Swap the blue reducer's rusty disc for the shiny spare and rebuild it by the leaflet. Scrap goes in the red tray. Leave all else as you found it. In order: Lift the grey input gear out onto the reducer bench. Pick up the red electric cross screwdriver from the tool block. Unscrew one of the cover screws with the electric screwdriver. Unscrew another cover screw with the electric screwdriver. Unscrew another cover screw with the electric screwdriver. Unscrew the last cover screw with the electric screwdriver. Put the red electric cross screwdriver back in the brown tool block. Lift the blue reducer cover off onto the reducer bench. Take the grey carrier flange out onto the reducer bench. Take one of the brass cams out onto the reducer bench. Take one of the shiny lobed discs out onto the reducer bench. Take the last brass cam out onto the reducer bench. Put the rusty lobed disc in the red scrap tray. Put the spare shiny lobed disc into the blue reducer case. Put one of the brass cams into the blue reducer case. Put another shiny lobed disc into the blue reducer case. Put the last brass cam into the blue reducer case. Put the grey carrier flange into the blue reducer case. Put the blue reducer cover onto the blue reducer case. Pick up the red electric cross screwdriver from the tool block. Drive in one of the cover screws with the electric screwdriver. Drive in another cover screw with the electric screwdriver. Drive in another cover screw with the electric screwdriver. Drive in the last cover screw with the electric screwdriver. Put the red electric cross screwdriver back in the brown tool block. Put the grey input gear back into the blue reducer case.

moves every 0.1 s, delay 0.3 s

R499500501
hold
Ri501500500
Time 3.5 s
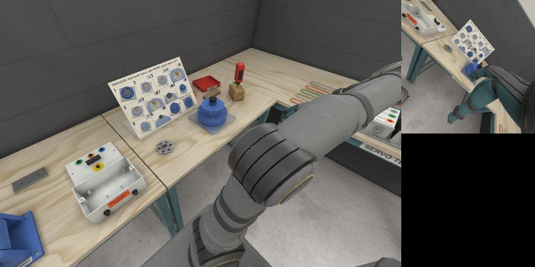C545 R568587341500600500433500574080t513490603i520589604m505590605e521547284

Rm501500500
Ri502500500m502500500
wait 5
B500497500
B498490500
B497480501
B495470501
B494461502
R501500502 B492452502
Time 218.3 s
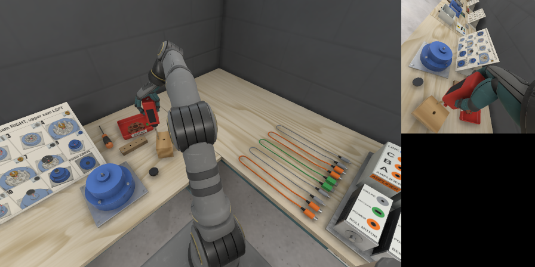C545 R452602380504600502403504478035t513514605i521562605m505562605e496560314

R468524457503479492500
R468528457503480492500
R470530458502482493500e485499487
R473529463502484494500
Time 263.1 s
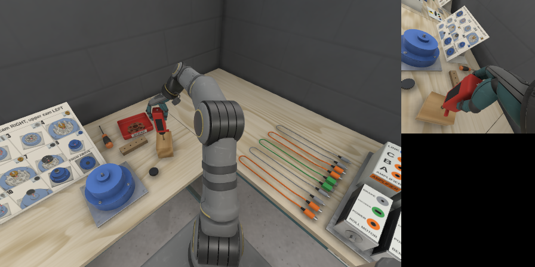C545 R458618388495599490401497516036t508513604i519560605m506563606e509561318

hold
hold
R500499500t503520496i500491498m499490497
Rt501500500i500499500m500499500
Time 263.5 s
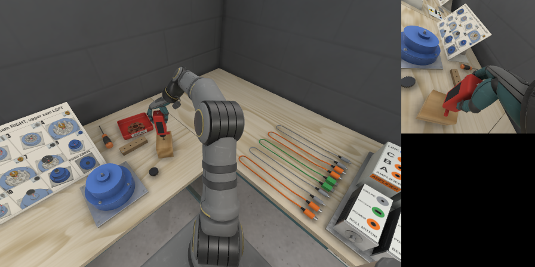C545 R457621388495599490401497516036t508513604i519560605m506563606e510562318

Rt500499500i500501500m500501500
Rt500499500i499502500m500502500
Rt500499500i500502500m500502500
Rt500499500i500503500m500503500
Rt502495500i500508500m500507500
Rt503493500i500512500m500511499
Rt503495500m500507499
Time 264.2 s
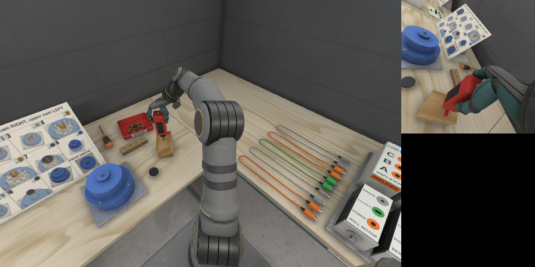C545 R457621388495599490401497516042t508509604i520562605m505566606e510561318

Rt502498500
Rt502500500
Rm500499500
R501497501
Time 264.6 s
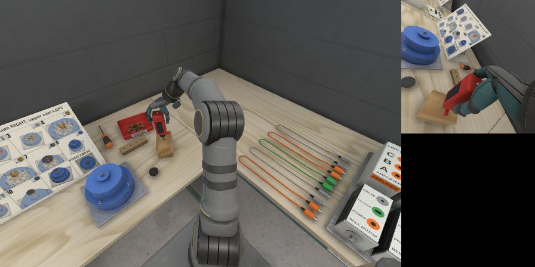C545 R457621388495599490401497516057t511504604i520573606m505575605e510561318

R501491501
R501480502
R501468503
R501462503t500502500
R501464500t500511500i500496500m500495500
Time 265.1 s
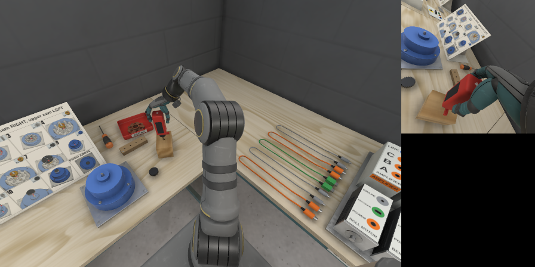C545 R458620388495599490401497516058t513504604i520574605m505575605e510561318

R499472493t500503500i500498500m500498500
R495481482501500499500t500508500i500496500m500496500
R492493471502501499500t500498500i500499500m500499500
R490507461503502498500
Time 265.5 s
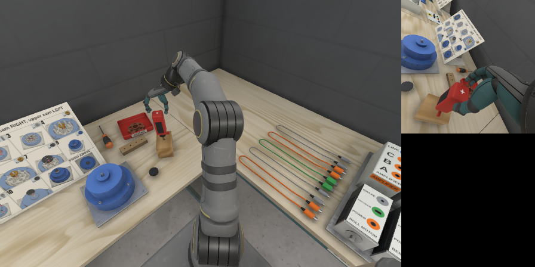C545 R458608389495599490401497516051t513509604i520573605m505572605e509561318

R490522457504502498500
R490536456504503498500
R491546458503502498500
R491552462503502498500
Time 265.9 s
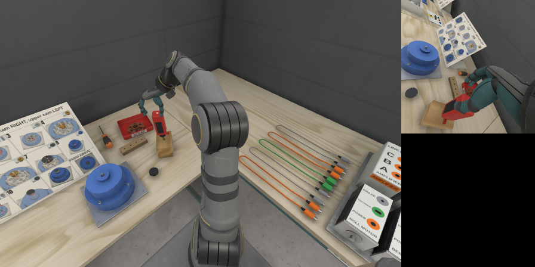C545 R455606379496600493401498517049t513509604i520571605m505571605e509555309

R492556466502502498500
R493558470502502498500
R494558474502501499500
R495554478502501499500
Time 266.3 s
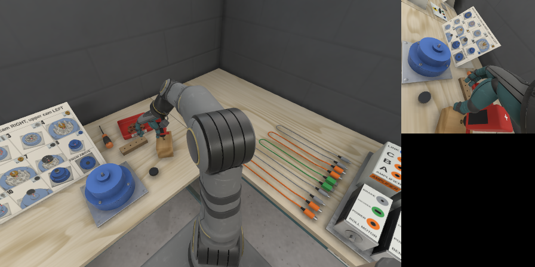C545 R452622365498600498402499520050t513508604i520571605m505571605e507550296

R497546483
R498533488
R499520494
hold
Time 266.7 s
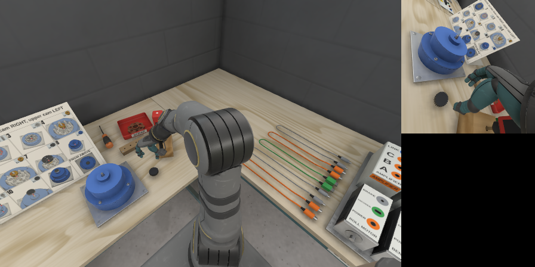C545 R450641356500600500402500521050t513508604i520571605m505571605e507550296

hold
hold
hold
hold
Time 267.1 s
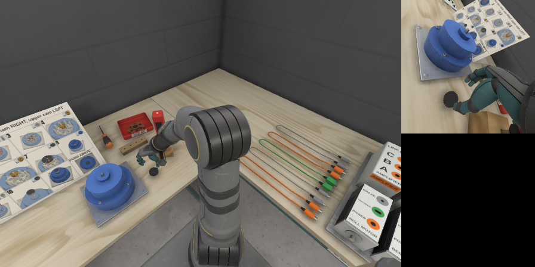C545 R450649353500600500402500522050t513508604i520571605m505571605e507551299

hold
R499500501
hold
hold
R500500501
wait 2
R501504501
R501509501
R502518501
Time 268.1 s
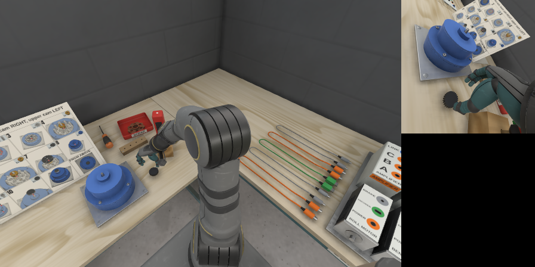C545 R449649354500600500402500522050t513508604i520571605m505571605e506551300

R503525502
R502527501
R501525501
R500519501
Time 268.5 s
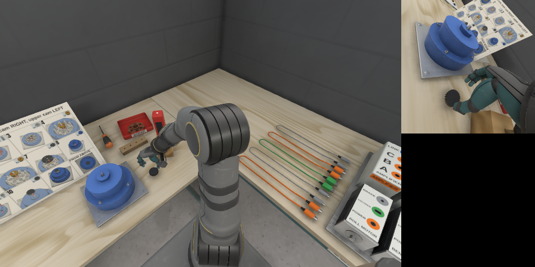C545 R450652354500600500402500522050t513508604i520571605m505571605e507552302

R501515501
hold
R500504500
hold
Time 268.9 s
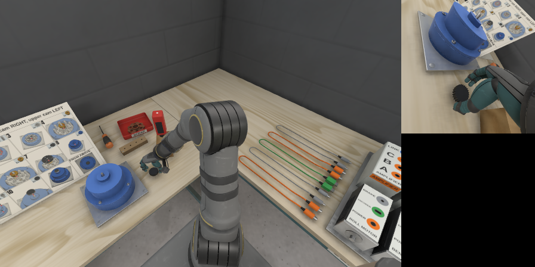C545 R450661354500600500402500522050t513508604i520571605m505571605e508555309

Rt500503500i500498500m500497500
Rt500505500i500495500m500495500
Rt500505500m500495500
Rt500505500i500495500m500495500
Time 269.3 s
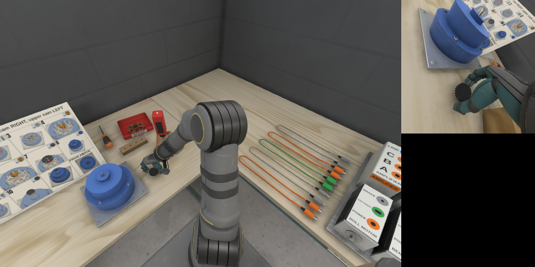C545 R450662354500600500402500522050t513508604i520571605m505571605e508556311

Rt500504500i500495500m500495500
Rt500504500i500495500m500495500
Rt500501500i500495500m500499500
Rt500506499i500497499m500497499
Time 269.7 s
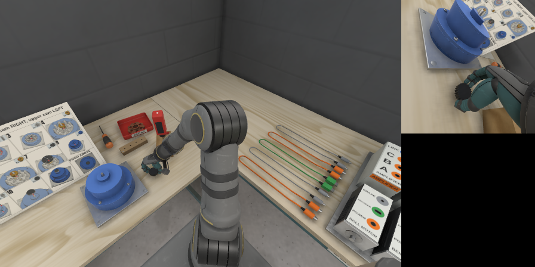C545 R450662354500600500402500522039t513513604i520565606m505565605e508556311

Rt501520495i499491498m500491497
Rt503533489i499485496m499485494
Rt504535487i498483495m499483494
Rt504535487i498481495m499481493
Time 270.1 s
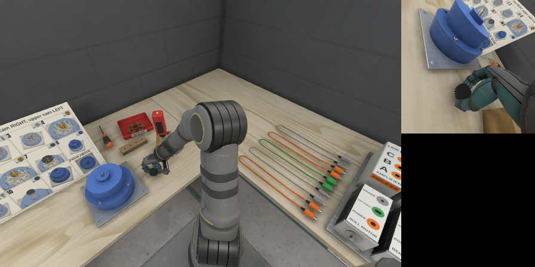C545 R450662354500600500402500522035t513514604i520562605m505563605e508556311

hold
hold
hold
hold
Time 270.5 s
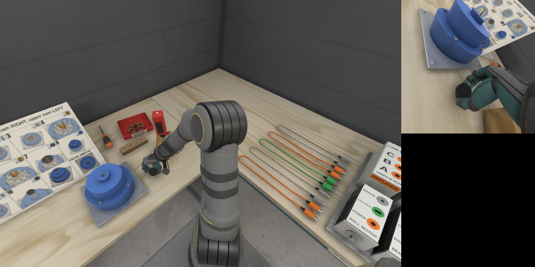C545 R450662354500600500402500522032t513517604i520561605m504562605e508556311

R500494500
R499487500
R496476498500501500500
R492467496500503500500
R485456492500506500500
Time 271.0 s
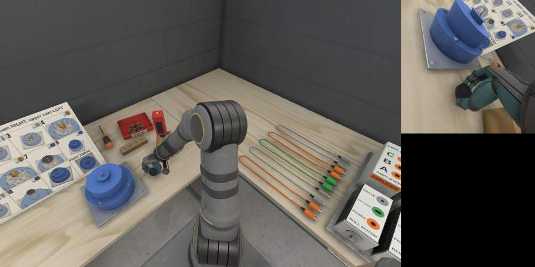C545 R450662354500600500402500522032t513516604i521561605m504561605e508556311

R478449489500510500500
R470446485500513500500
R465448482500517500500
R461455480500520500500
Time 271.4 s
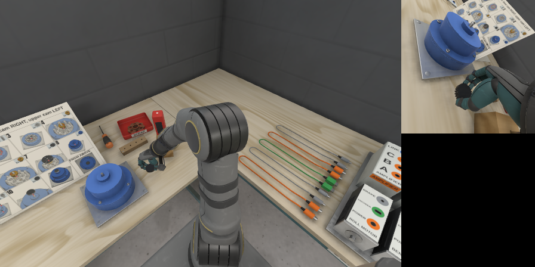C545 R448652353500600500403500525032t513516604i521561605m504561605e506552301

R459464478500522500500
R458474478500522500500m501483494
R457482478500522501500
R458490478500521501500
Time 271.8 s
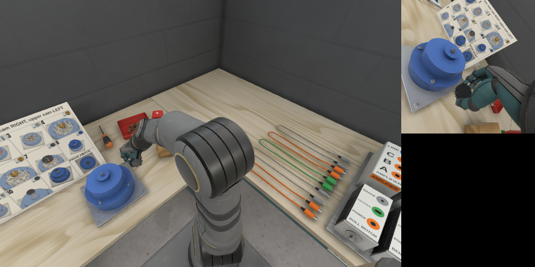C545 R437634347501600500409500542032t513516604i521561605m504561605e504549286

R461496480500520501500
R468500485500515501500
R477501490500511501500
R488501495
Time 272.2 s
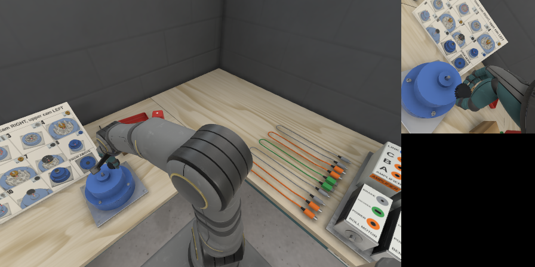C545 R418629338501600500422501562032t513516604i521561605m505561605e499550284

hold
hold
R500500501
hold
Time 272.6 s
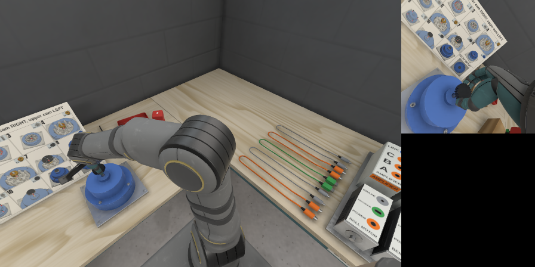C545 R409629333501600500432500573032t513516604i521561605m506561605e496551289

hold
R501500502
R502502503500501501500
R502505503
R501508502
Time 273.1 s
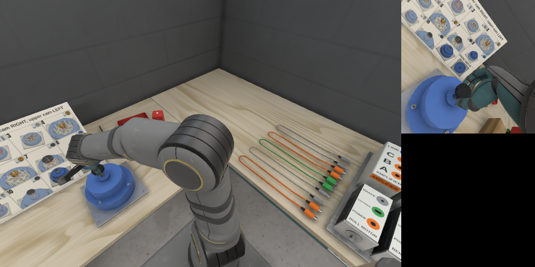C545 R409629333501600500432500573032t513516604i521561605m506561605e496551290

R500510500
R500511500
R500511501
R500511501
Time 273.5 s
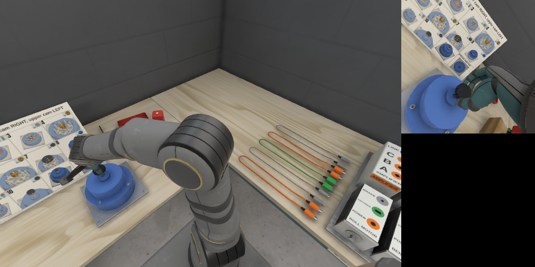C545 R409631334500600500433500574032t513516604i521561605m506561605e495551290

R500510501e498502509
R500511500
R500511501
hold
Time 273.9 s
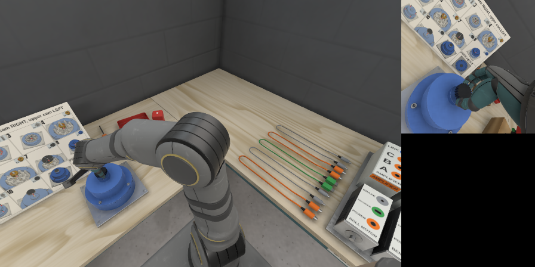C545 R409634334500600500433500574032t513516604i521560605m506561605e494552292

hold
hold
R501505501
R501501501
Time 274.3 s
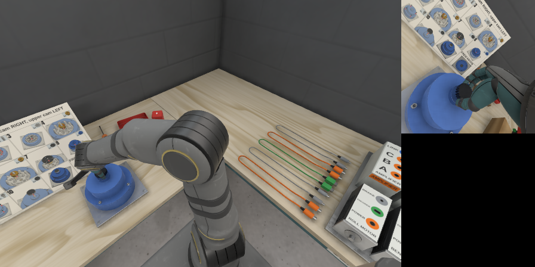C545 R409633335499600501433499574032t512516604i521560605m506561604e495550294

R501497501
R501495500
R500495500
hold
hold
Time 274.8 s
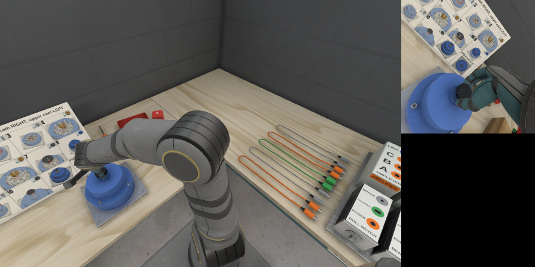C545 R413633335499600500434499575032t513516604i521560605m506561605e498551293

Rt502528491i498487496m499486495
Rt501510498i499496499m500495499
Rt500499500i500501500m500501500
Rt500499500i500501500
Rt500499500i500502500m500502500
R501500501t500499500i500502500m500502500
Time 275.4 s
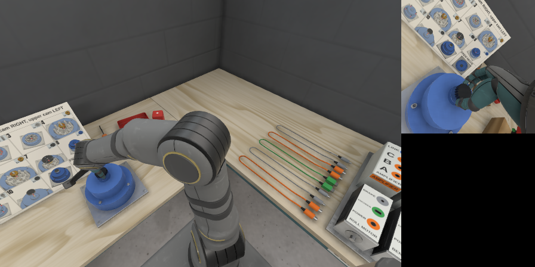C545 R409634334500600500433500574033t512515604i521561605m505562605e495552292

Rt500494500i500505500m500505500
Rt500491500i500509500m500509500
Rt500494500i499507500m500506500
Rt500498500
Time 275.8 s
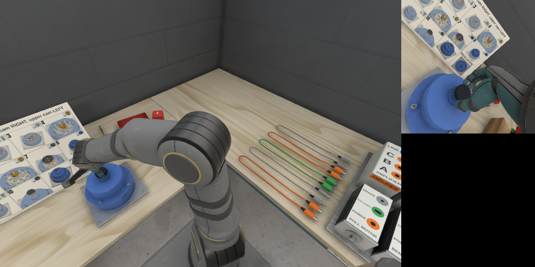C545 R409634334500600500433500574038t512513605i521563605m505565605e495552292

R501499501
R501495501t500501500
R500488501t500498500i500504500m500503500
R500478501t500492500i500509500m500509500
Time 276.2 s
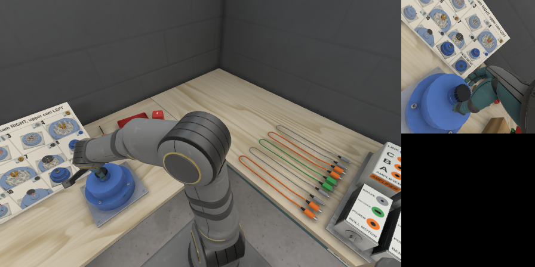C545 R409634334500600500433500574052t512506605i520571605m505571605e495552292

R500470500t500487500i500511501m500513500
R500468497
R500469493i500506500
R500474483
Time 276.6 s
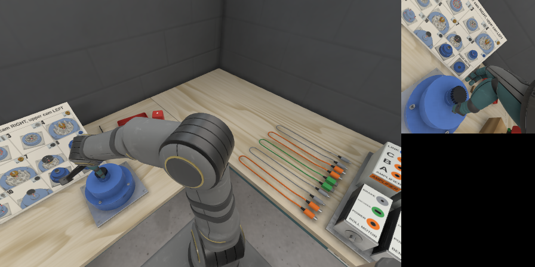C545 R409629334500600500433500574062t512502605i520577606m506577606e496551291

R501477474
R501477462
R501476453
R500475451
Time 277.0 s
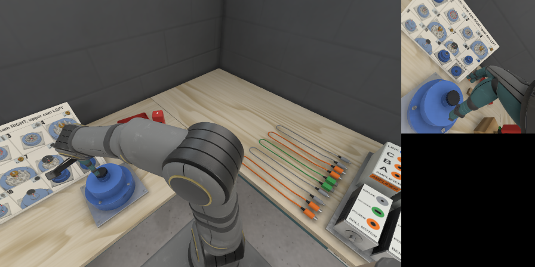C545 R409619330499600500433499574079t512493604i520585606m506585606e498550284

R500477456
R500482468
R500488479
R500494489
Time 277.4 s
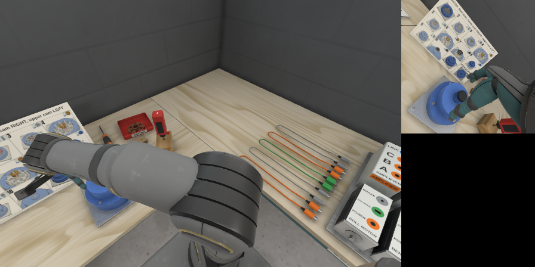C545 R409611315499600501433499574079t512493604i520585606m506585605e502550272

hold
hold
hold
hold
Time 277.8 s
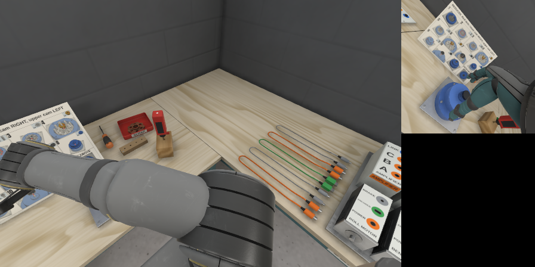C545 R409607307499600500433499574079t512493604i520585606m506585605e504551267

hold
hold
hold
hold
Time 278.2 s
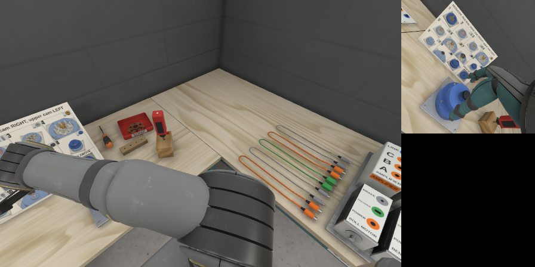C545 R409607307500600500433500574079t512493604i520585606m506585605e504551267

hold
hold
hold
hold
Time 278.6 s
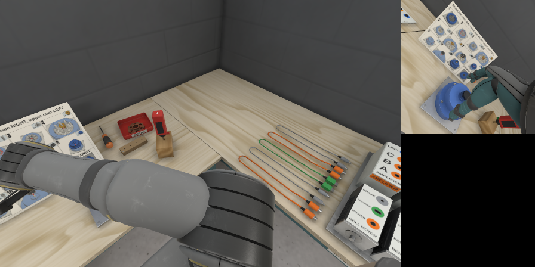C545 R409607307500600500433500574079t512493604i520585606m506585605e504551267

done
